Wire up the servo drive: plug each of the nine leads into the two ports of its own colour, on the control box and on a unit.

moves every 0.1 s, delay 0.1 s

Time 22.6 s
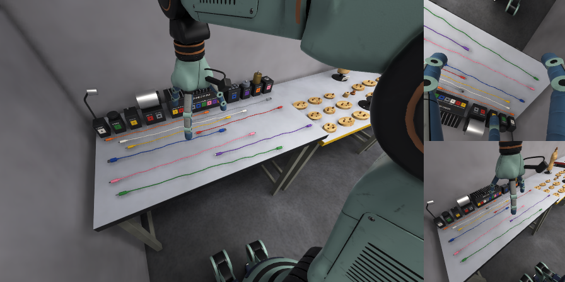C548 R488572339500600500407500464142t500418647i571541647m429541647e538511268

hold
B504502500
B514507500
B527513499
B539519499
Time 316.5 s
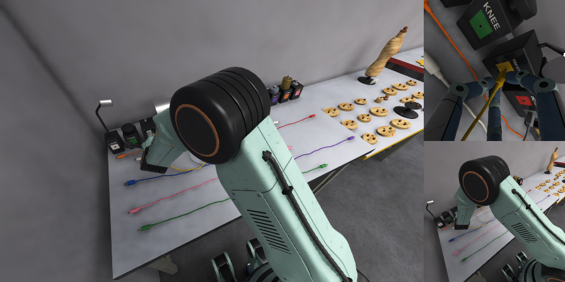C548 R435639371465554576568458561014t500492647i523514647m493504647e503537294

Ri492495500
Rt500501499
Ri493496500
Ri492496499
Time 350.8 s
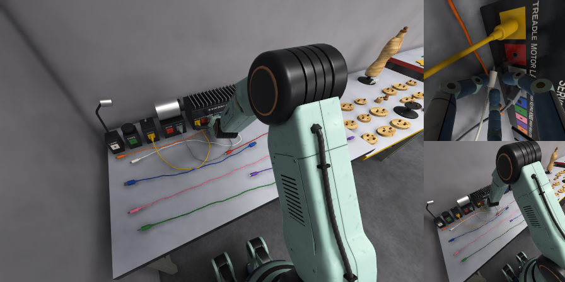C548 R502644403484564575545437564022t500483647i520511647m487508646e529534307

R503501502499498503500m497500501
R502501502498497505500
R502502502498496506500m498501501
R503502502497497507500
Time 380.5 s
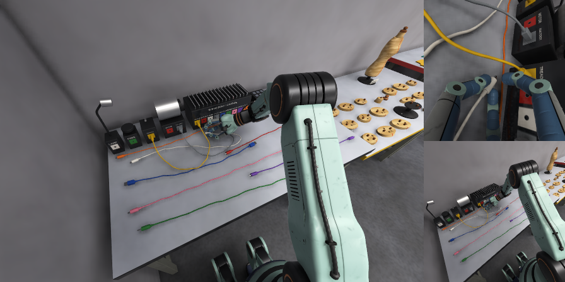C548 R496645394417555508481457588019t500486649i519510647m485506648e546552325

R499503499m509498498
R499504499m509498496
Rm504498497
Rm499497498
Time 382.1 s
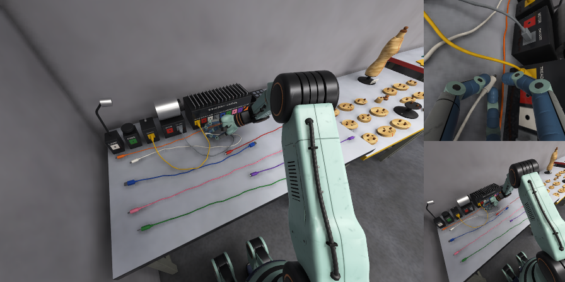C548 R497645393417555510483458589018t500484650i519510647m487504648e546550324

R506493489500511500500m504502497
R506494492500513499500
R505494496501513499500
R503494498502513499500m496499500
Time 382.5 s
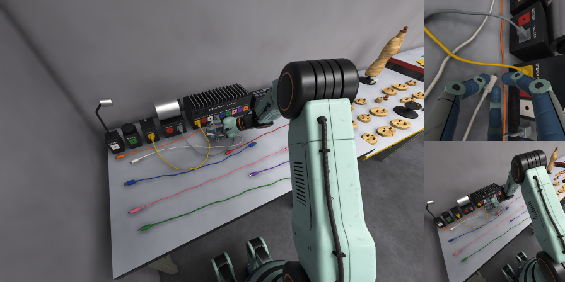C548 R499642389420555523497458591017t500484649i519510647m491508647e546542318

R503494499502512499500m494497500
R503495499502512498500m493496500
R503495499502513498500m495495500
R502495500503513499500m499496500
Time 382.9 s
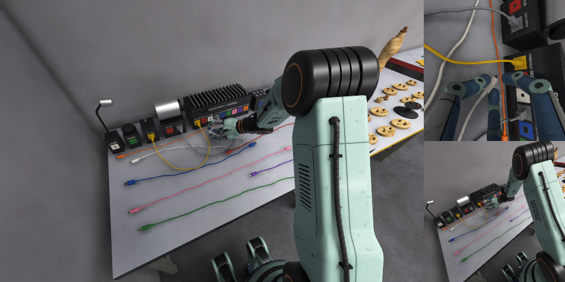C548 R501640389427555540514455588019t500485649i519510647m485507647e544536312

R502495500503512499500m505498499
R502496501502512498500m505502500
R502496502503513497500m504503500
R502497503503513497500m502503500
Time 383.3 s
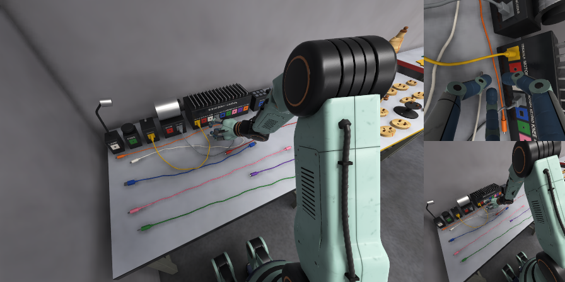C548 R502638390437555555529451582017t500486649i519510647m486504647e542531307

R502497504503512497500
R502498505502512497500
R501498506502513497500
R501498507503513497500
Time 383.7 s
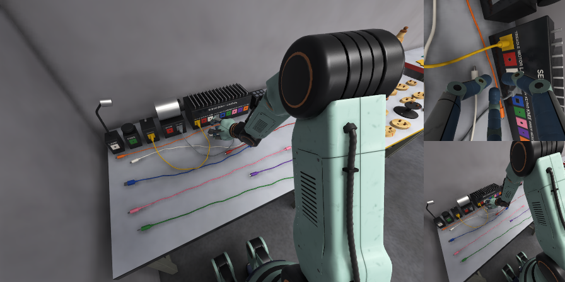C548 R504636392451555568542447573017t500486649i519510647m488507647e539529303

R501498507503513497500
R498499511502512498500
R494501516501512498500
R492502517501509498500
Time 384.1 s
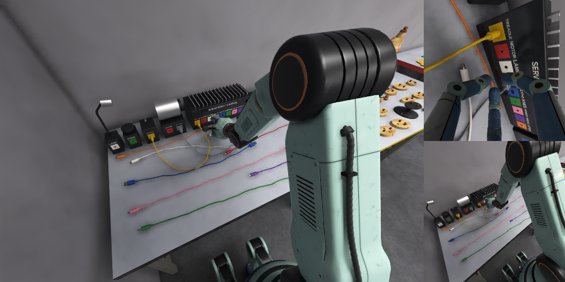C548 R504636396467554578553442562016t500486649i519510647m488507647e535529302

R493502514
R496501510500502500500
R497500507
R498500503
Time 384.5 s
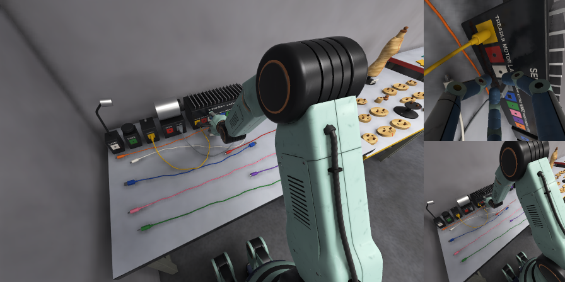C548 R502636402475554580557441557016t500486649i519510647m488507647e532531304

R499500501
hold
hold
Rt500496498i501501500m497502500
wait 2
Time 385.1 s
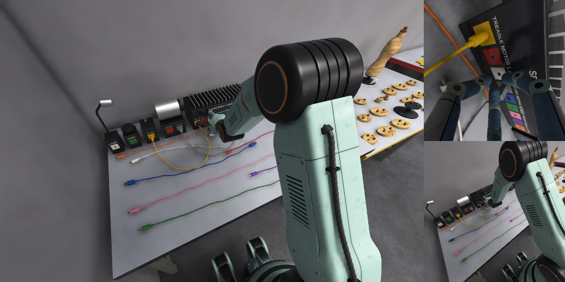C548 R501637403475554580557441557017t500486648i519511647m488507646e531532305

hold
hold
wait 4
R501500499500498500500
R501499497500497501500
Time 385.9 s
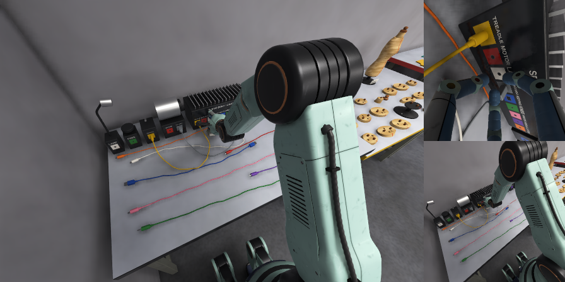C548 R501637403475554580557441557022t500482647i520511647m486509647e531532305

R503497495499494502500
R504497493499491503500
R504497491498489504500
R503498491498487504500
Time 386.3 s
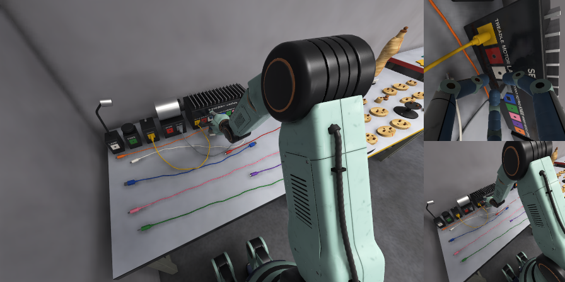C548 R502636401466554577553443563022t500482647i520511647m485509647e534530304

R503499491498486503500
R503500492497485503500
R502501493497485503500
R502502494497485502500
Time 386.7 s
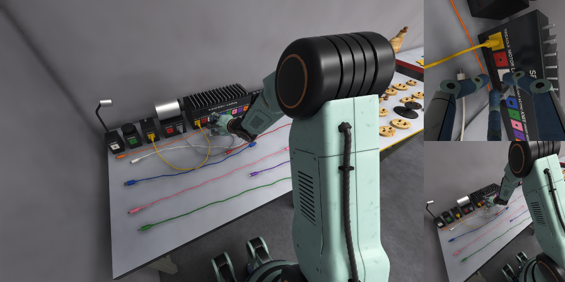C548 R503635397449554567542448574022t500482647i520511647m485509647e539530305

R502503495497485502500
R502503496497485502500
R501503496497485502500
R500503496498485502500
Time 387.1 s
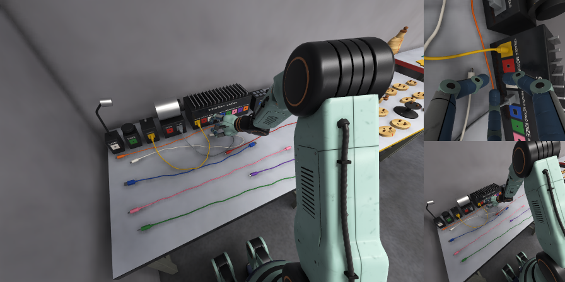C548 R503636394434555551526452584022t500482647i520511647m485509647e543533309

R501505497498485502500
R501506497498485501500
R500508498498486501500
R499508499498486501500
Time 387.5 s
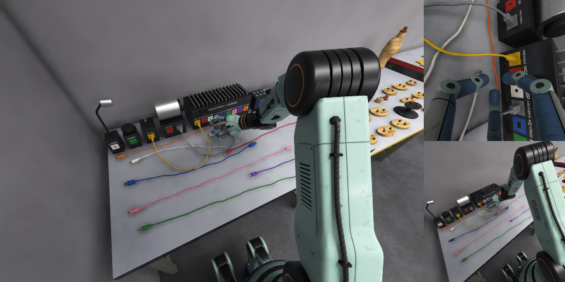C548 R503638392423555533507456589022t500482647i520511647m485509647e546538314

R499507500499488501500
R500507500499491500500
R501505500499494500500
R501502500499496500500
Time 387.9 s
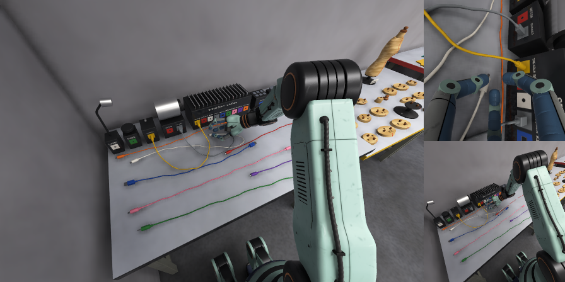C548 R503641391418555518491458590022t500482647i520511647m485509647e548544320

R500501500500498500500
hold
hold
hold
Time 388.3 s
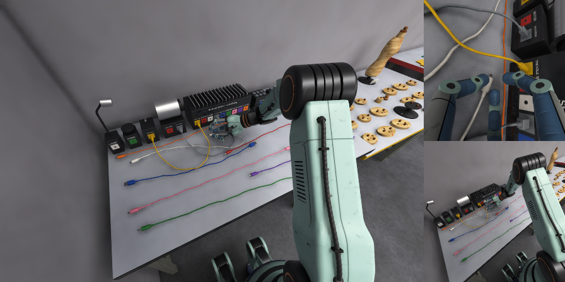C548 R503642391418555515488458590022t500482647i520511647m485509647e548546321

R500500501
R499501502
R498502503500499500500
R498502504500498500500
R499504504
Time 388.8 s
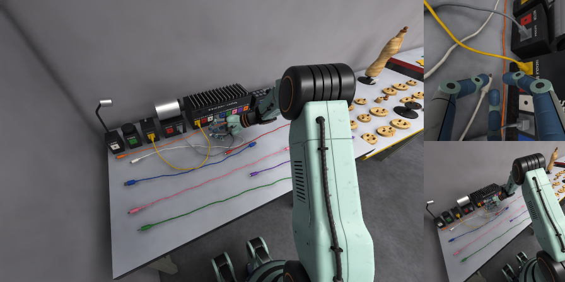C548 R502642392418555514488458590022t500482647i520511647m485509647e548546322

R500506502500499501500
R500505501
R500505500
hold
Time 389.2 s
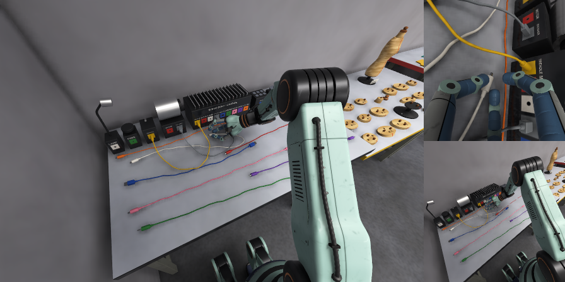C548 R502644393417554513486458590022t500482647i520511647m485509647e548549323

R500502500
hold
R500501500
hold
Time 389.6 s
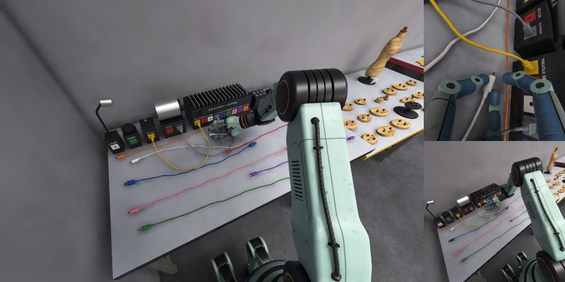C548 R502645393417554513486458590022t500483647i520511647m485509647e548550324

hold
Rt500504500m501499500
Rt500505500
Rt500504500
Rt500501500m502499500
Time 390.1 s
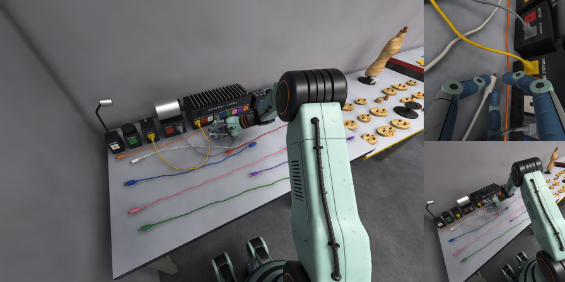C548 R502646393417554513486458590020t500486647i520511647m486509647e548550324

Rt500499500m503498500
Rt500498499m504497499
Rt500498498m504496498
hold
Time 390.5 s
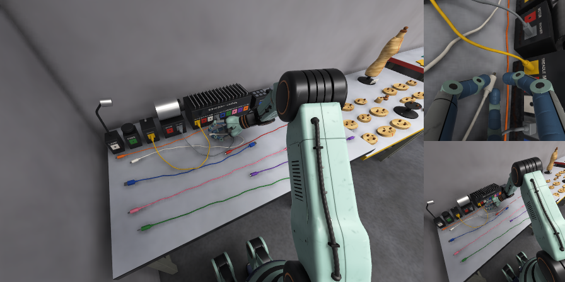C548 R502646393417554513486458590020t500484647i520511647m488508647e548550324

Rm501497498
hold
hold
hold
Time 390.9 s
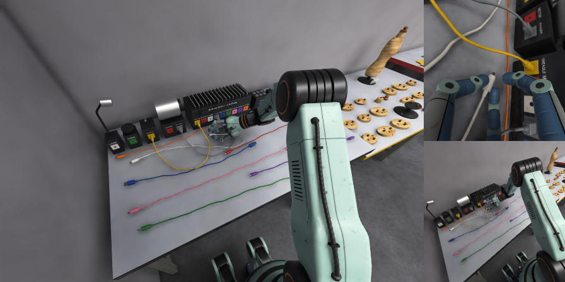C548 R502646393417554513486458590020t500482646i520511647m488506646e548550324

R501500500
R501500499
R501500499
R501501499
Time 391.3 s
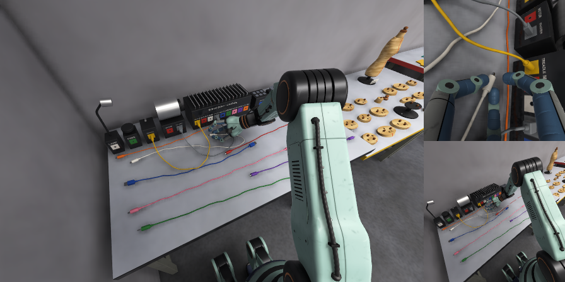C548 R502646392417554513486458590020t500482646i520511647m488506645e548550324

R501501500
hold
Rt500504502m497503502
R500500500t500506502m495505503
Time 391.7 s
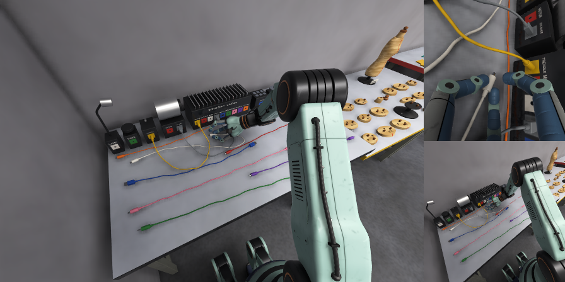C548 R503646392417554513486458590020t500483645i520511647m488506645e549550324

Rt500507502m497505504
Rt500507501m499502503
Rt500505500m503497501
Rt500501498m505492497
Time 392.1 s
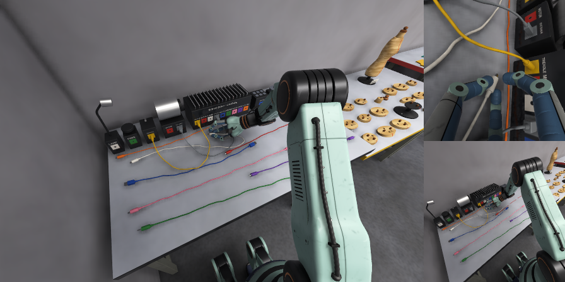C548 R503646392417554513486458590018t500490648i520511647m485512650e549550324

Rt500493498m507490495
Rt500493498
Rt500493498
Rt500497497
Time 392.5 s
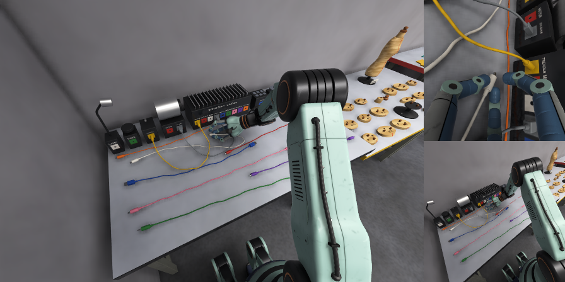C548 R503646392417554513486458590019t500483647i520511647m489506647e549550324

Rt500501498
Rt500506500
Rt500508501
hold
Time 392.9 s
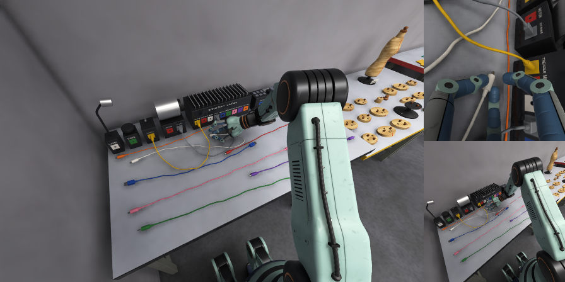C548 R503646392417554513486458590018t500483646i520511647m490505646e549550324

Rt500505499m502495498
hold
hold
R500500500500501499500
R500499499500502499500
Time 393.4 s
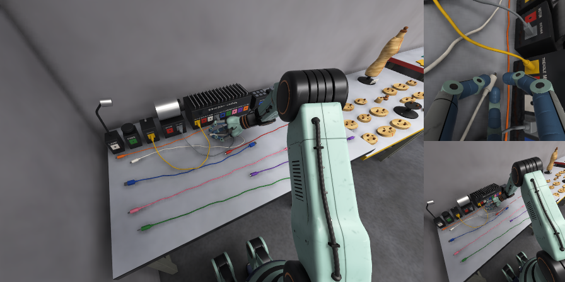C548 R503646392417554513486458590018t500485647i520511647m490506647e549550324

R500497499500505500500
R501497498500508500500
R501498497501510500500
R501498497501512500500
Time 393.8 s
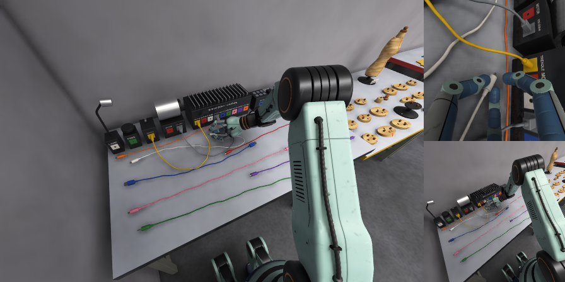C548 R503645392418555519493458591018t500485647i520511647m490506647e548547322

R501499497500512500500
R501500497499512499500
R501499497500513499500
R500499497500513500500
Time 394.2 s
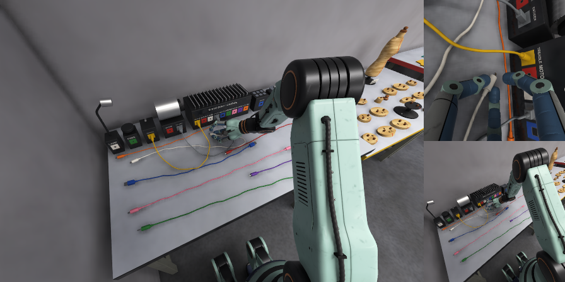C548 R503644391423555533509458590018t500485647i520511647m490506647e546541317

R500499498500512500500
R500499498500512500500
R500499498500513500500
R500499498500513500500
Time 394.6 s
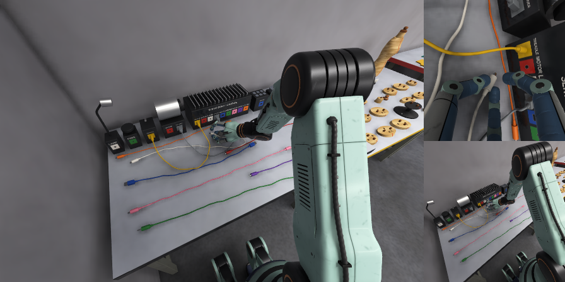C548 R504644390431555547526458587018t500485647i520511647m490506647e544537313

R500499498501512500500
R499500498500511500500
R500499499500510500500
R500499500500508500500
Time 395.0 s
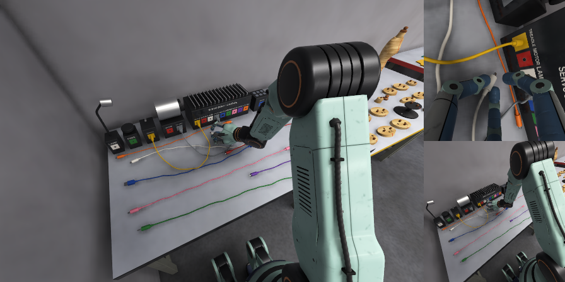C548 R504644390441555559542458580018t500485647i520511647m490506647e541534310

R500499500500505500500
R500499500500503500500
hold
R500500500
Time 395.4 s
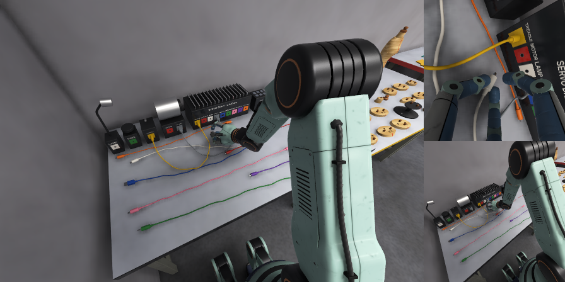C548 R504643390446555564549458577018t500485647i520511647m489506647e540533308

hold
hold
R500499500500502499500
R501497500501503499500
R501495501501505499500
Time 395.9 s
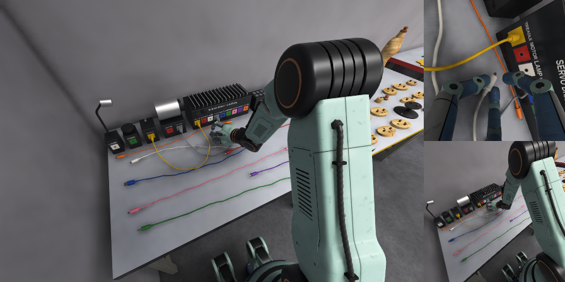C548 R504643390448555566550457575018t500485647i520511647m489506647e539532308

R501493502501507498500
R500491503502509497500
R499490504503511497500
R499492506503511496500
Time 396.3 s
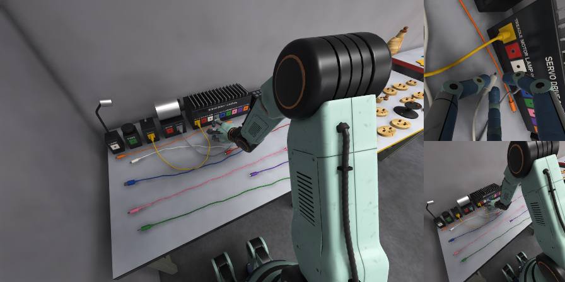C548 R505639391458554572557454568018t500485647i520511647m489506647e537530304

R499494507503511496500
R498494510504511496500
R496494513504511496500
R495496515504510496500
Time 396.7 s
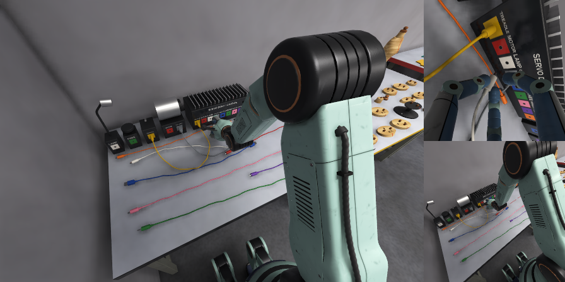C548 R505637395473552581564447556018t500485647i520511647m489506647e533529302

R494497515503509496500
R495499513502506498500
R496500509
R498500506
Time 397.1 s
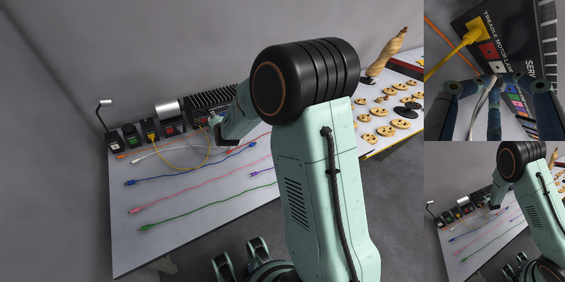C548 R503636401484550585567442547018t500485647i520511647m489506647e529531303

R499500503
hold
hold
R498502501
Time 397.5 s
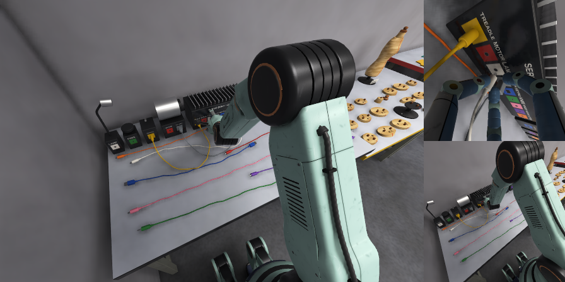C548 R502636403484550585567442546018t500485647i520511647m489506647e529532304

R497503503
R498502503
R499500502
hold
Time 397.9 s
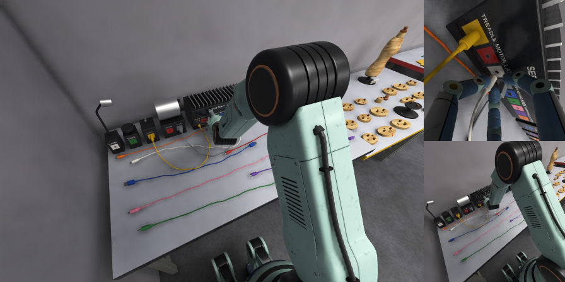C548 R501637404484550585567442546018t500485647i520511647m489506647e528533305

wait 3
R499499501
hold
R498500501
R498500502
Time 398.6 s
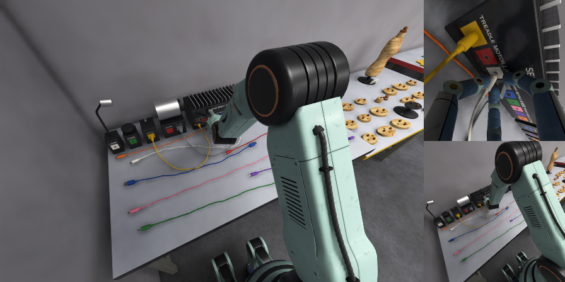C548 R501636404484550585567442546018t500485647i520511647m489506647e528533305

hold
hold
R501499502
hold
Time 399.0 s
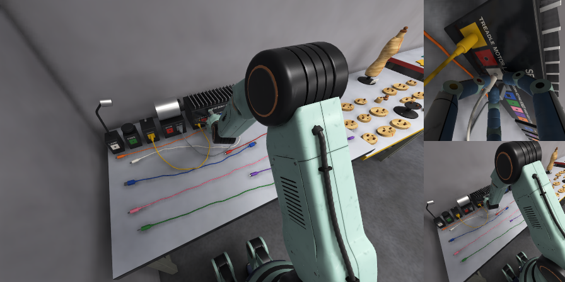C548 R500636404484550585567442546018t500485647i520511647m489505647e528533305

R500500502
hold
R500500502
hold
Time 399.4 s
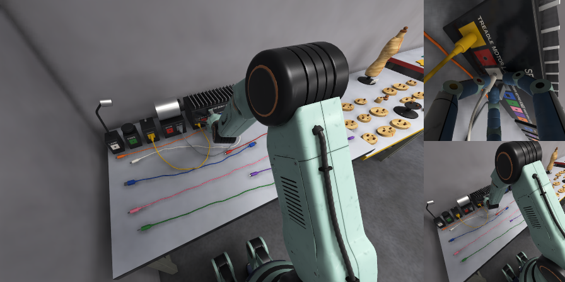C548 R501636405484550585567442547018t500485647i520511647m489505647e528533305

hold
R499500502
R498499502
hold
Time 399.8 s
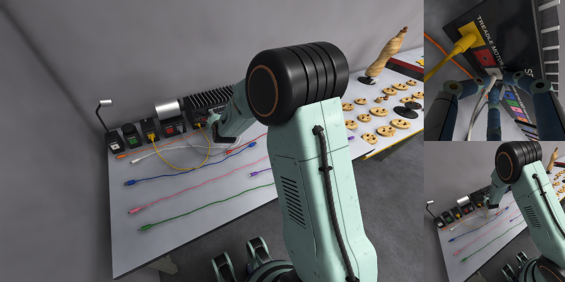C548 R501636405484550585567442547018t500485647i520511647m489505647e528533305

R499500502
hold
hold
hold
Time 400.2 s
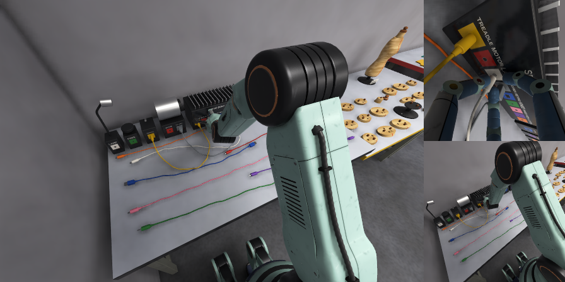C548 R500636405484550585567442547018t500485647i520511647m489505647e528533305

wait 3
R500500501
hold
hold
Rt500505500i495497500m502501500
Rt500508499m503502500
Rt500511498m504502499
Rt500511497
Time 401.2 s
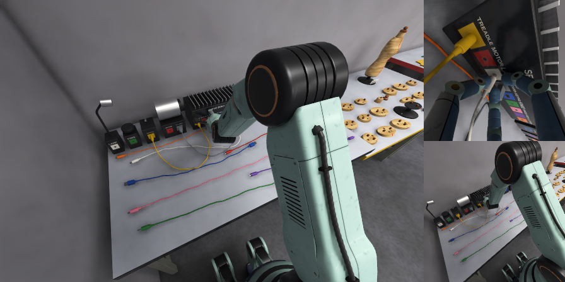C548 R500636405484550585567442547015t500487648i517510647m489508648e528533305

Rt500506497m503497498
Rt500498499m500497499
Rt500494501m498498500
Rt500494502
